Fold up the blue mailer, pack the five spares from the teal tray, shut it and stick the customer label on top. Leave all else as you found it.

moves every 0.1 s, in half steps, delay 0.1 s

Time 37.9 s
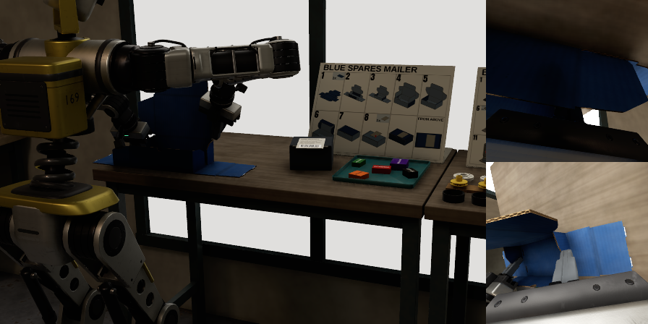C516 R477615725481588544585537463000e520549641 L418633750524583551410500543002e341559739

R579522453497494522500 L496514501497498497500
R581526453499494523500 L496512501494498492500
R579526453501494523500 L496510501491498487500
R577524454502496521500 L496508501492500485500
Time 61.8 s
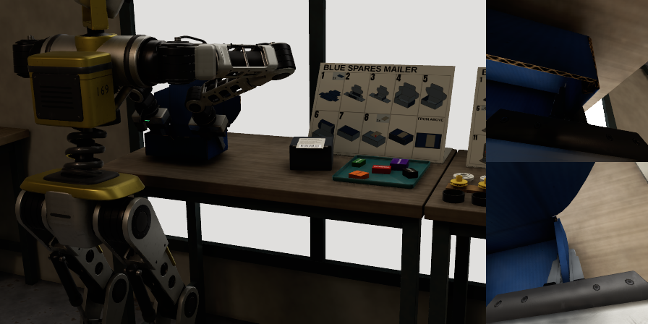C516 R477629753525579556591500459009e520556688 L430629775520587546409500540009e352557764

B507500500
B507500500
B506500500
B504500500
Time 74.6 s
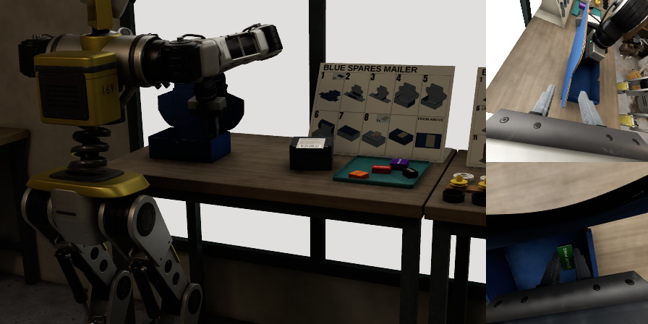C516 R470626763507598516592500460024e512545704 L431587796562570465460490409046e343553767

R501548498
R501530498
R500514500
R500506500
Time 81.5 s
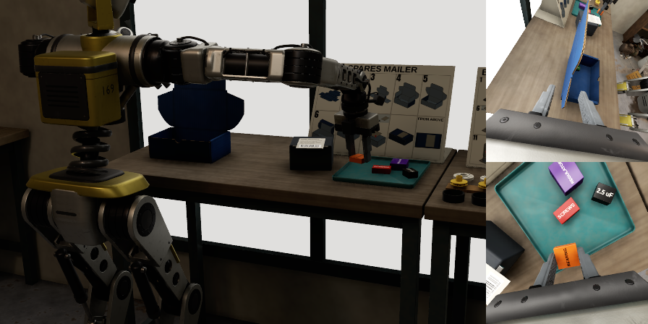C516 R574623685512598513572500430039e530551619 L431587796562570465460490409046e343553767

R443430543500492500500
R421430555500490500500
R409450560499488502500
R401476566499488502500
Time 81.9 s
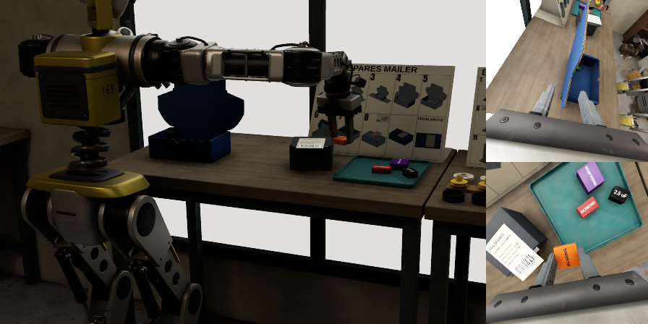C516 R561611694512598513576500435039e530551619 L431587796562570465460490409046e343553767

R397494571500488500500
R397502571500488500500e518480558 Le499500502
R397500571499488502500e518476566
R400500568502488501500e515478576
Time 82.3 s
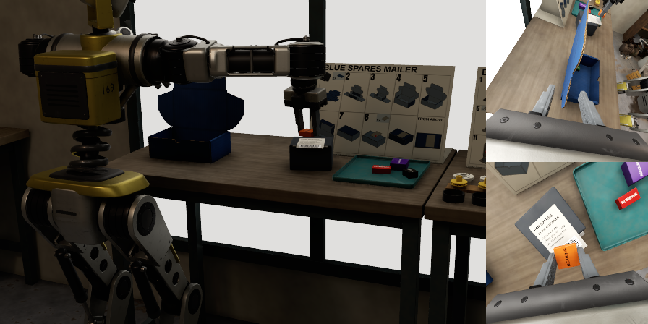C516 R539609709511598514581500442039e533548628 L431587796562570465460490409046e343553767

R399504565500488500500
R398502567500488500500
R397504569499488502500
R397504569501488502500e494482603
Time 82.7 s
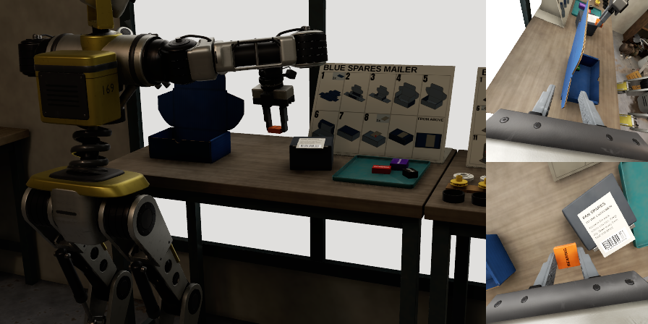C516 R517610724510598514586499449039e536544646 L431587796562570465460490409046e343553767

R396500567502488501500e484484608
R395498564502488501500e476482606
R392500561499490502500
R387502556
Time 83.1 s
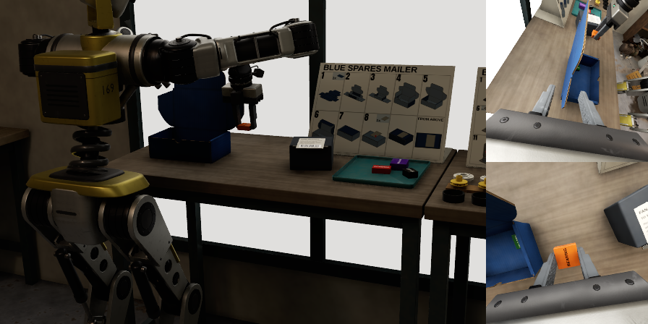C516 R495610738508598516590500456039e533541669 L431587796562570465460490409046e343553767

R384504553500496500500
R386504551e438500600
R386504551502498501500e430496594
R387504549502498501500
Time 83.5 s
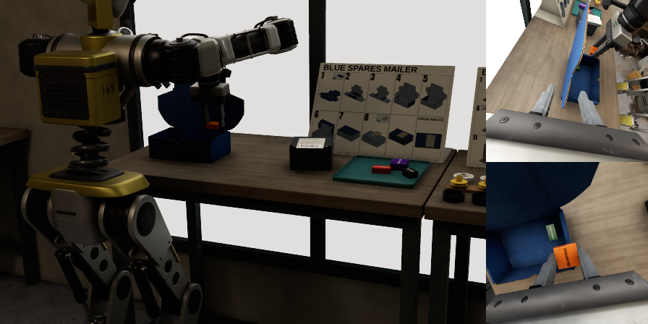C516 R471611749508599515591499458039e522540692 L431587796562570465460490409046e343554767

R388508545
R398524540502498501500
R416542535502496501500
R451562523e452538534
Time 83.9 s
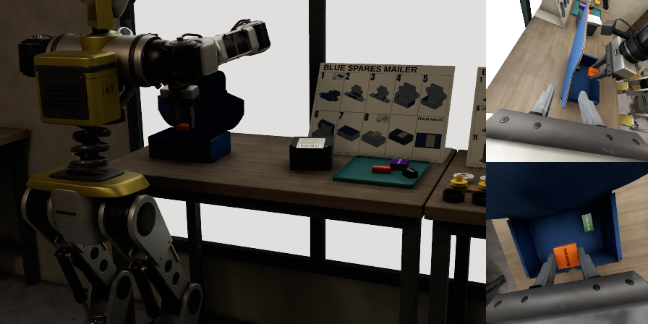C516 R448615758507598516592500460039e504542710 L431587796562570465460490409046e343554767

R483574507e476540516
R500574500e490536505 L500500500
R502566499499500502500
R502544501
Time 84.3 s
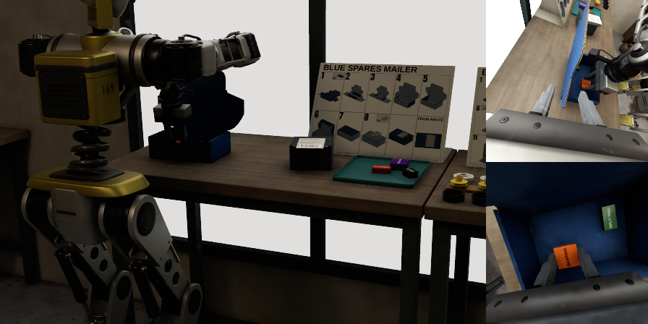C516 R443630760507598516592500461039e497551714 L431587796562570465460490409046e343554767

R502530499
R502516499
hold
R500500500
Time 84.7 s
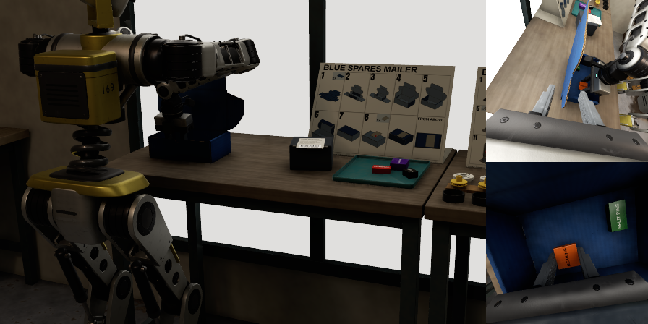C516 R444635760506598516592500461039e496555714 L431587796562570465460490409046e343553767

hold
R500498500500500500515
R500500500500500500509
hold
R500500500
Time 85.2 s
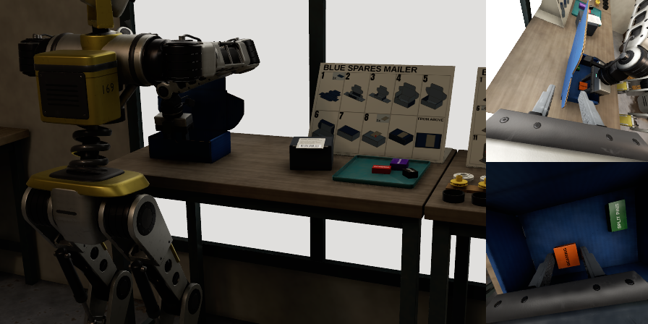C516 R444635760506598516592500461048e496555714 L431587796562570465460490409046e343553767

R500494500
R502468501
R504436501
R506404500e515442492 Le500498500
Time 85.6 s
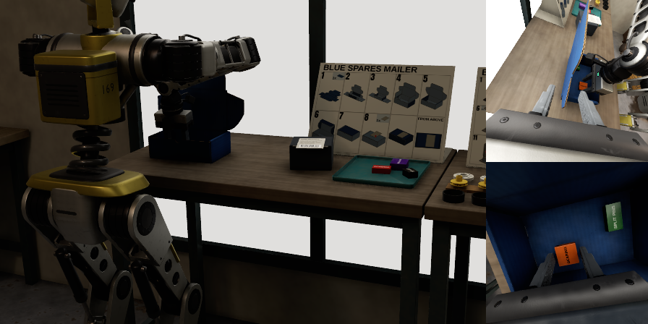C516 R444631760506598516592500460048e497554714 L431587796562570465460490409046e343553767

R516392494e524434484
R555418477e553450462
R594460458e582472437
R616488449e591488421
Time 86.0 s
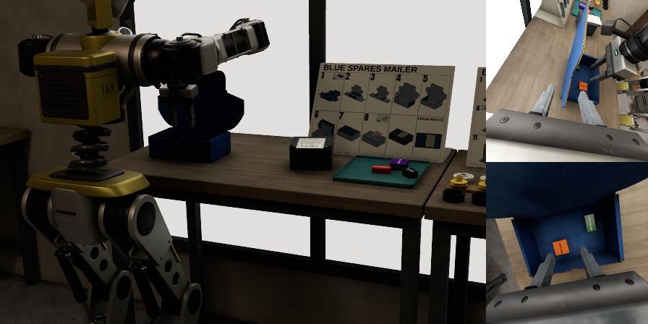C516 R452612757506598516592501461048e504542710 L431587796562570465460490409046e343553767

R616498449e582494416
R616500449e576500408
R618500450e571500398
R620500449e559504397
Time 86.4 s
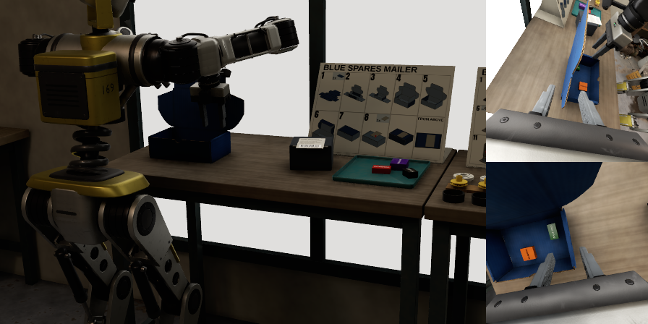C516 R476611746506598516592501461048e522540692 L431587796562570465460490409046e343553767

R620498449e550504392
R618496448499498498500e539506393
R618496450e531508392
R618498450500498500500e519510397
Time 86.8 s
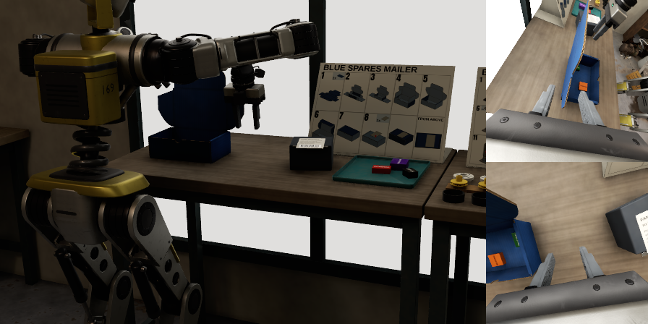C516 R502610735507598516592500462048e533541668 L431587796562570465460490409046e343553767

R618498450500498500500
R614498449
R612496448498498499500
R614500449
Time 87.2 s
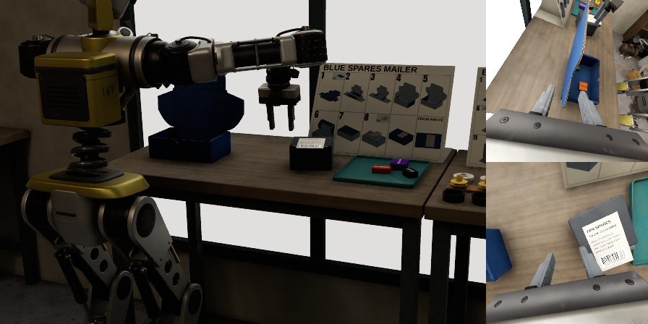C516 R527610725506598517593501463048e536544647 L431587796562570465460490409046e343554767

R618500450501498498500e494508444
R619498451501498498500
R617498452
R616504454498496499500
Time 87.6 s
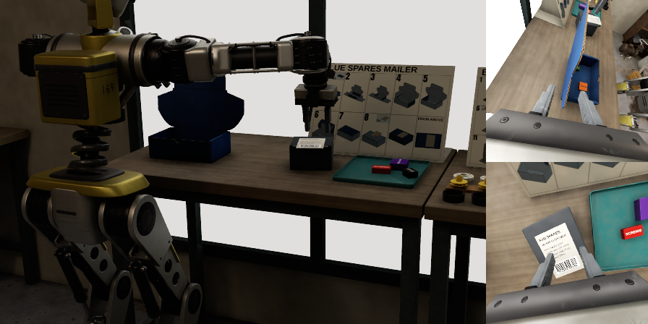C516 R552610714506598517593501464048e535546635 L431587796562570465460490409046e343553767

R617510452
R615528453
R610544454501498498500
R601556457
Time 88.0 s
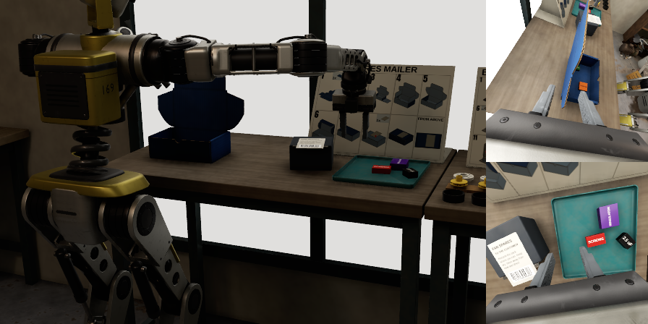C516 R576614704505599516594501466048e535548634 L431587796562570465460490409046e343553767

R586554463501498498500e508508542
R557538478
R528520492
R509508498
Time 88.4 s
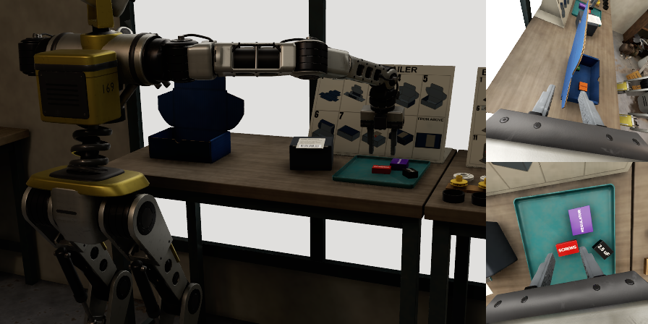C516 R592623697505598517594501467048e536550642 L431587796562570465460490409046e343553767

hold
hold
hold
hold
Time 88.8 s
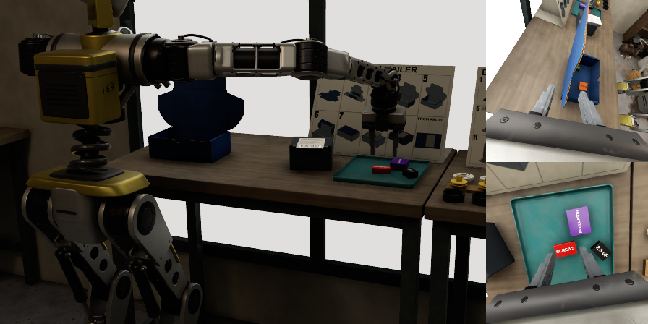C516 R592624697506598517594500467048e536550643 L431587796562570465460490409046e343553767

R497526503500498500524
R496550505500496500500
R497552503500496500500
R498536501
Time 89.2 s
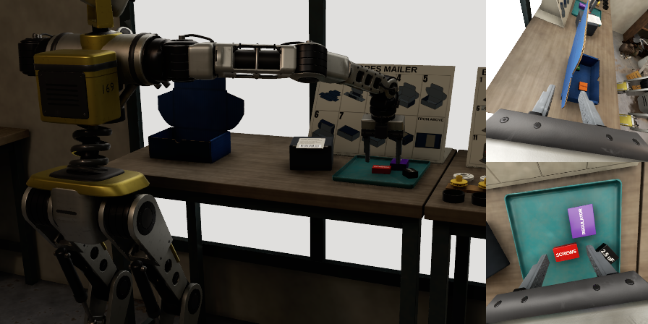C516 R592630698505598517595500469072e536552645 L431587796562570465460490409046e343553767

R498524501
R498518501
R500510500
hold
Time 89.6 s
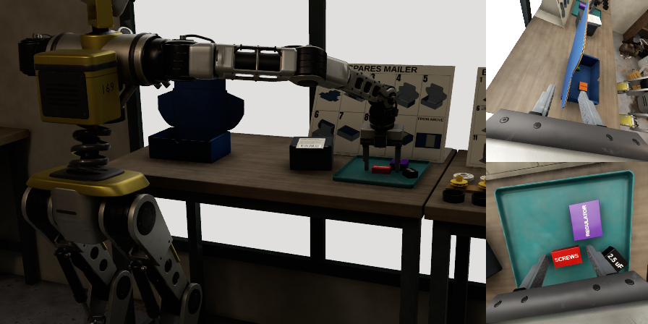C516 R591635698505598517595500469072e536554646 L431587796562570465460490409046e343553767

R500500500
hold
R500500500500500500460
R500500500500500500460
R500500500500500500460
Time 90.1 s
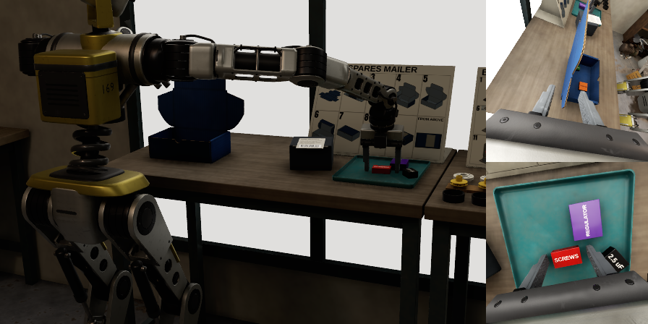C516 R591635698505598517595500469057e536555647 L431587796562570465460490409046e343553767

R500500500500500500460
R500500500500500500490
R500500500500500500490
R500498500500500500490
R500486500
R501470502
R501446502
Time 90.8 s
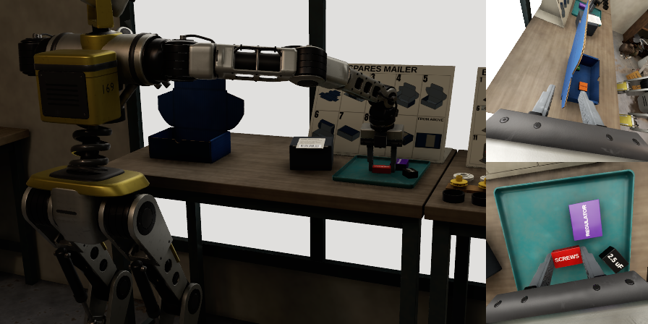C516 R591634698505598517595500469049e536554646 L431587796562570465460490409046e343553767

R502434501
R501452498
hold
hold
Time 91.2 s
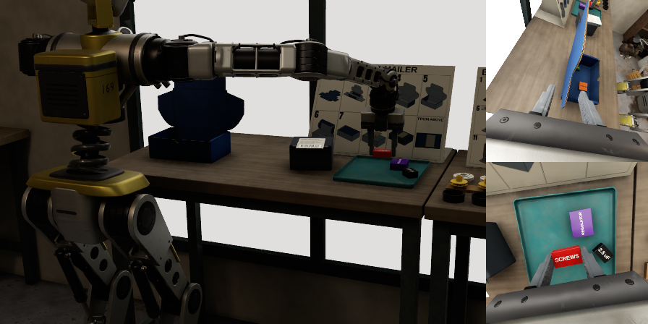C516 R592623698505598517595500469049e536551643 L431587796562570465460490409046e343553767

hold
R457474518
R414446535500502500500
R395434543
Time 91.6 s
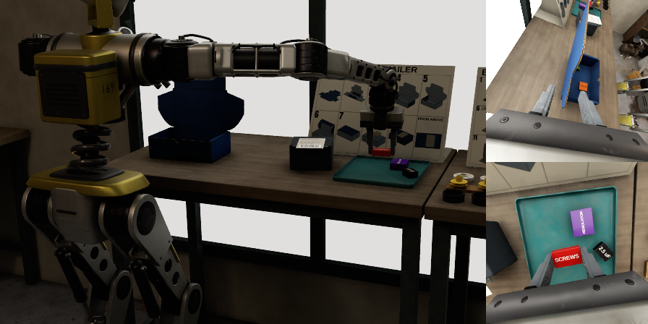C516 R589622699505598517595501469049e536550640 L431587796562570465460490409046e343553767

R394442545499504502500
R391462549e498486493 Le499500502
R386480551499502502500
R380492551500502500500
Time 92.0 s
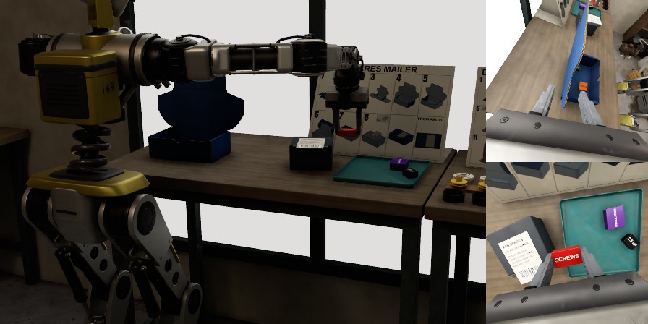C516 R566610709506598517594500467049e535547634 L431587796562570465460490409046e343553767

R378500551500504500500
R383504548
R385506547499502502500e504486547
R385504547499502502500e504484562
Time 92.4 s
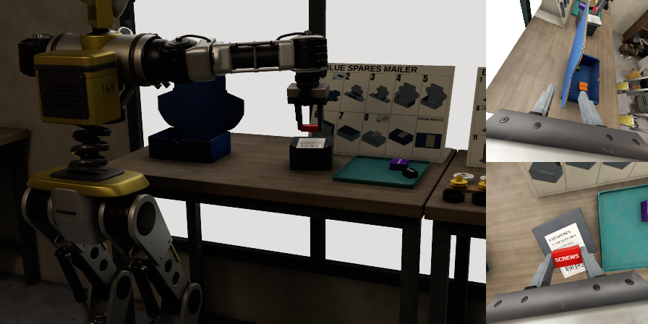C516 R541609720507598517594499465049e536546639 L431587796562570465460490409046e343553767

R385502549499504502500e501482571
R383504548e497482580
R381506548502502501500
R379504549502502501500
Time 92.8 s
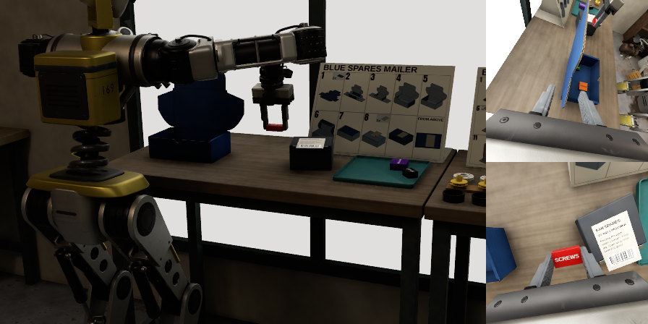C516 R516610730507599516593500463049e536542654 L431587796562570465460490409046e343553767

R380506551500504500500
R382506552
R384504553e454494609
R382504550e442494608
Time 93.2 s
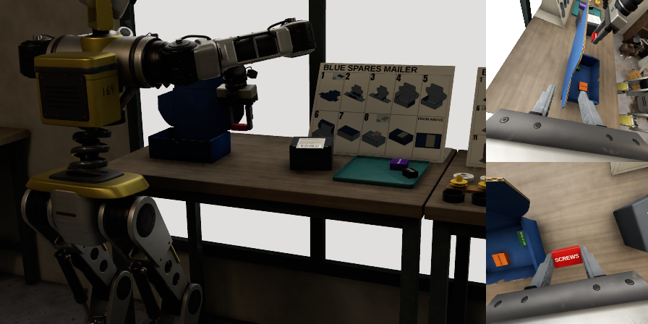C516 R491611740508598516592499461049e530541677 L431587796562570465460490409046e343553767

R385508549e434498601
R399526545501502502500e434512587
R418542536
R454560520
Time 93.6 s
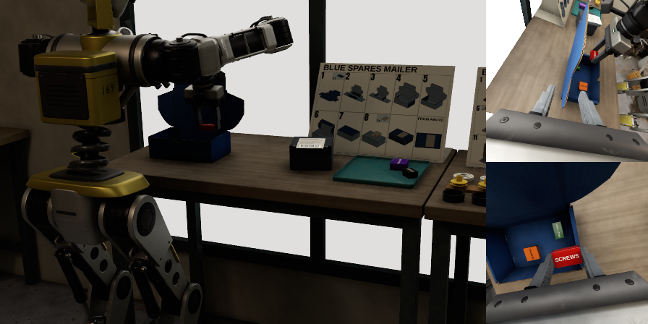C516 R467614751507598516592500460049e517541698 L431587796562570465460490409046e343553767

R488570507
R504572499
R505566497
R501548498
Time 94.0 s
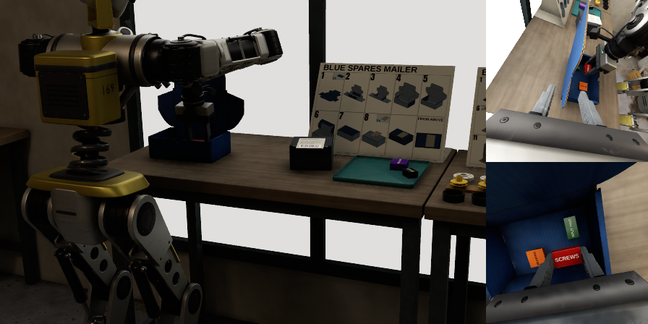C516 R461628753507598516592500460049e512549704 L431587796562570465460490409046e343553767

R500530500
R500514500
hold
hold
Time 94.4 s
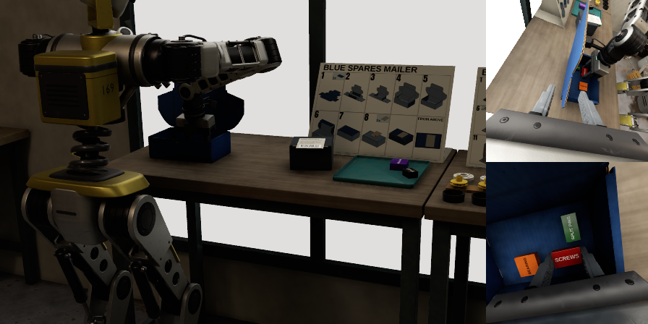C516 R461636753507598516592500460049e511554704 L431587796562570465460490409046e343553767

R500498500500500500514
R500498500500500500509
hold
hold
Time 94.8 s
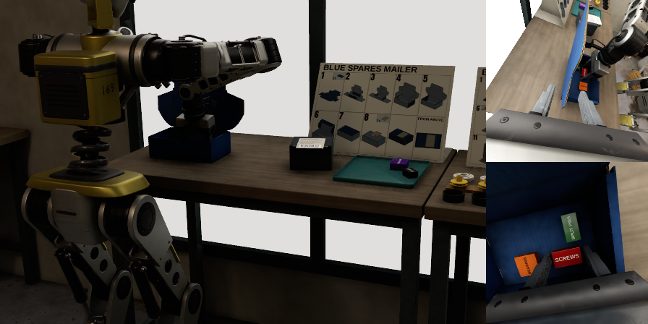C516 R461635753506598516592501460058e511554704 L431587796562570465460490409046e343553767

R500496500
R501468502e502474501
R501434504
R505404504
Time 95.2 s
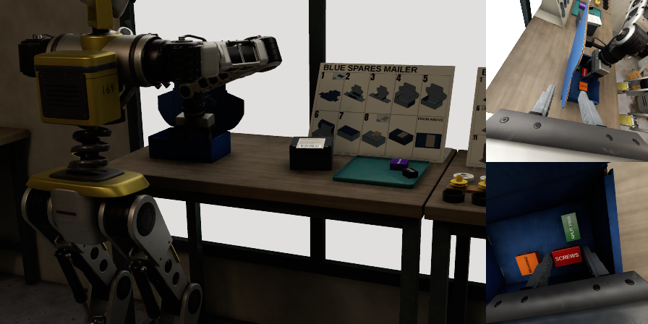C516 R461633753506598516592501460058e511551704 L431587796562570465460490409046e343553767

R514396496
R548422479501500498500
R582456462e556470431
R602480454502500499500e564482413
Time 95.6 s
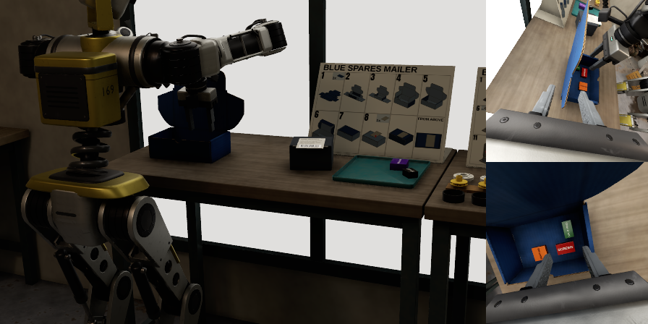C516 R465614752507598517592500460058e516541699 L431587796562570465460490409046e343553767

R607488451502500499500e561492403
R609494451502500499500e554504397
R612496455505502497500e545504394
R615498458506502495500
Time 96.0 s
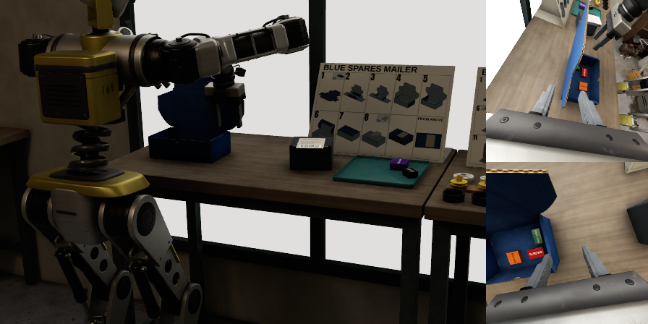C516 R488610742508598519592501460058e530539678 L431587796562570465460490409046e343553767

R618498463506502495500
R619498467507502496500
R618498469507502496500
R618498471507502496500
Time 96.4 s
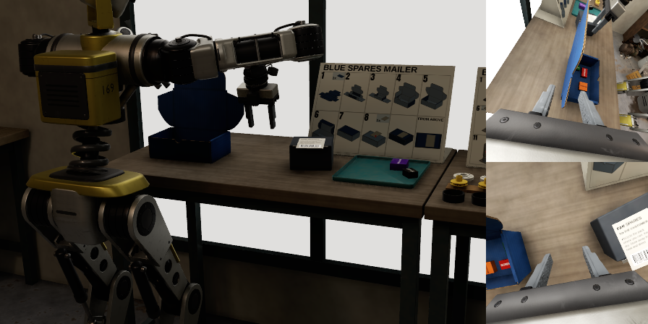C516 R513610734510597524591500459058e536542656 L431587796562570465460490409046e343553767

R618498471507502496500
R618498471508502494500
R617496473508500494500
R619496471507500496500
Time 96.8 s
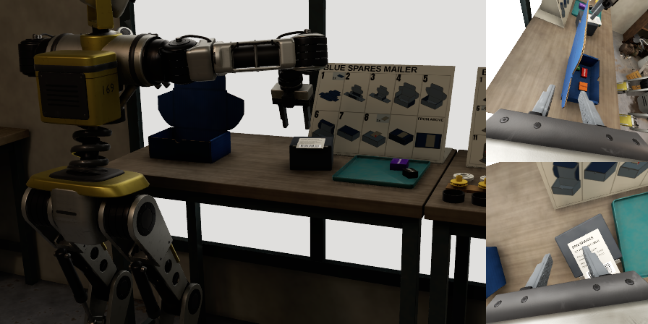C516 R538609727513595529591500458058e536546640 L431587796562570465460490409046e343553767

R622498470507502496500
R623502468508502494500e496500480
R619506467508502494500
R614516470507502496500
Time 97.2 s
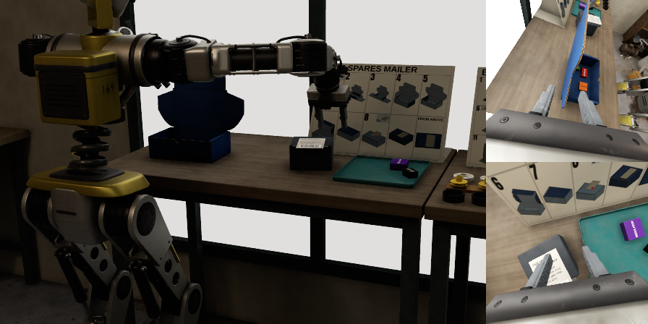C516 R564609721516592535591500458058e535547633 L431587796562570465460490409046e343553767

R607528470509502497500
R607538472510502495500
R607546472508502494500
R601546476508500494500
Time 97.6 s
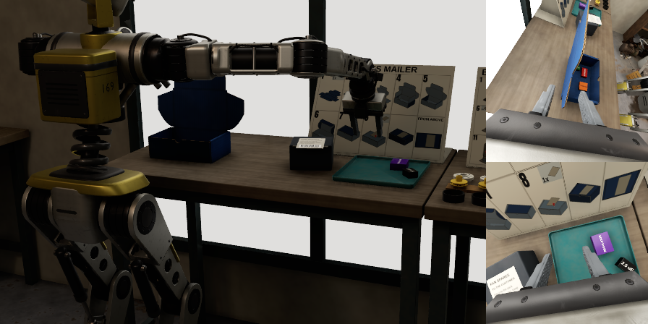C516 R587614714519590540590501456058e535549635 L431587796562570465460490409046e343552767

R590542479508500494500e507524561
R560528487
R531510495
R509504498
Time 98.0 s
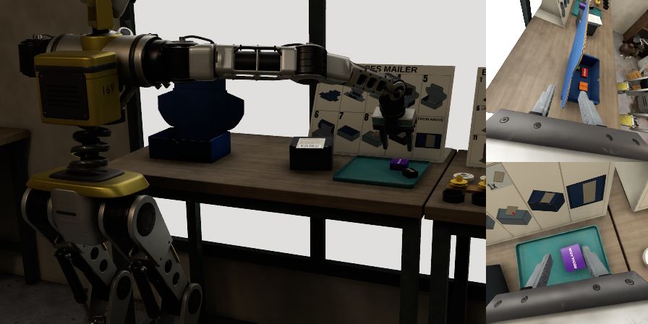C516 R606623710522587545590500456058e536554647 L431587796562570465460490409046e343553767

hold
hold
hold
R494524492502490501509
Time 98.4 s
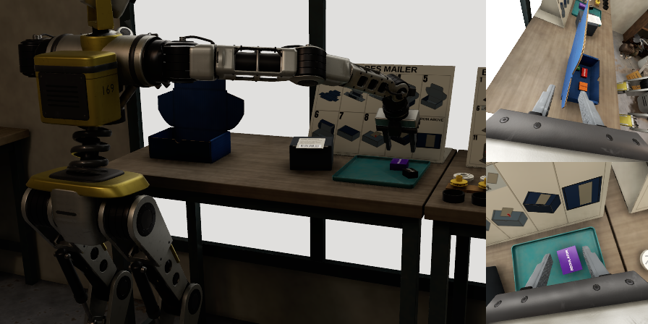C516 R607623709522587545590500456058e536554648 L431587796562570465460490409046e343553767

R490548484502480501500
R493552488500484500500
R497540497
R500526500
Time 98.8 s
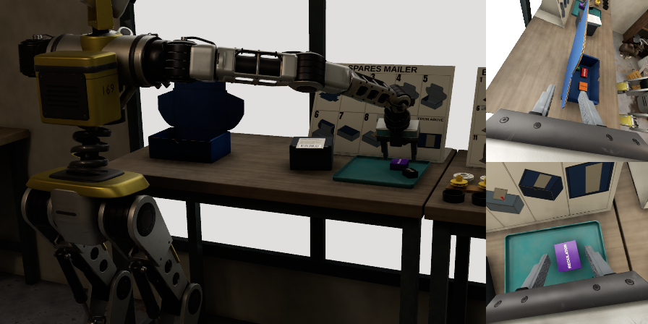C516 R606631707517587547594500465067e536559650 L431587796562570465460490409046e343553767

R502518501
hold
R500504500
hold
